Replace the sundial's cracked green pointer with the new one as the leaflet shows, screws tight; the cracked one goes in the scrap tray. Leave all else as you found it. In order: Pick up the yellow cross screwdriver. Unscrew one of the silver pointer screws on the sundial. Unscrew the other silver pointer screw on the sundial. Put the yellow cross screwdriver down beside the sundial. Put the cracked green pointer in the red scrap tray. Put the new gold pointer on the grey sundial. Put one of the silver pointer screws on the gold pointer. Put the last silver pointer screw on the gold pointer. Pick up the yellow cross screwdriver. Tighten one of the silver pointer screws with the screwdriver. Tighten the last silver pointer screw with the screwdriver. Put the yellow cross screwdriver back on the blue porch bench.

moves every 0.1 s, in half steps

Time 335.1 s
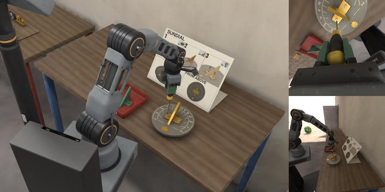C542 R531733515500600500534501406029e485636461

R501500497500378500500
R503500496500376500500
R504500498500376500500
R504500498500378500500
R504500500500378500500
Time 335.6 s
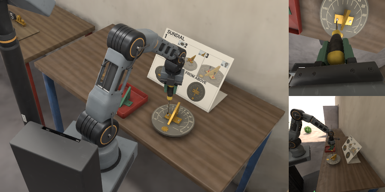C542 R532733515499600500599501488029e486636461

R504500500502378499500
R504500503502378499500
R504498503499378498500
R504500503499378498500
R503500501500378500500
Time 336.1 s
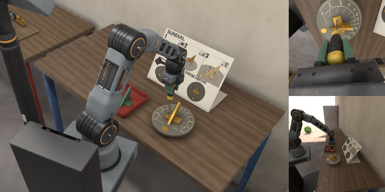C542 R533733515500600500556500583029e486637461

R501500502500378500500
R502500504500378500500
R500500504500378500500
R498498505500386500500
R497498504500426500500
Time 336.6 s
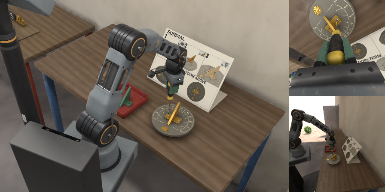C542 R533733516500600500453500588029e486637462

R498500501500470500500
hold
hold
R501508502
R501516502500508500500
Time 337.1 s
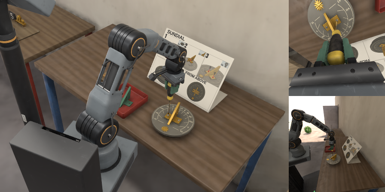C542 R533733516500600500442500582029e487637462

R500514500501548502500
R501504497503592501500
R500504496503618501500
R500504496500624500500
R498504496500624500500
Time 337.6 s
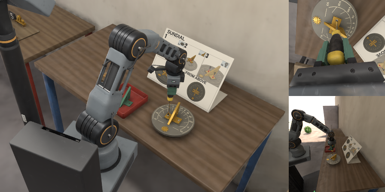C542 R533734516500600500515500599029e487637462

R498504496501624502500
R496504497501624502500
R496504497499624503500
R495504498499624503500
R495504498501624502500
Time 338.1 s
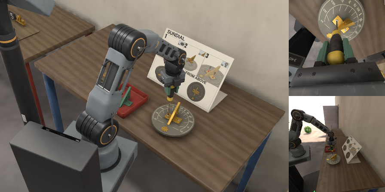C542 R532734515500600500595500532029e486637462

R495504498501624502500
R496504500499624503500
R496504502499624503500
R496504502499622503500
R496504502501624502500
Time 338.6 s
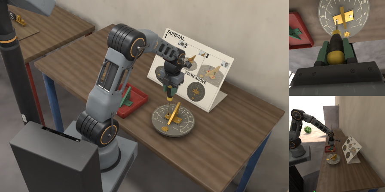C542 R532734515501600500578500438029e486637462

R497504504501624502500
R497504504501624502500
R497504504501624502500
R499504503501624502500
R502504504501622502500
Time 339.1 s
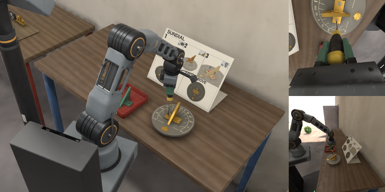C542 R531735516501600500470501405029e486637462

R502504504502622504500
R503504501501616502500
R501496502501576502500
R500488500501524502500
R497486499501458502500
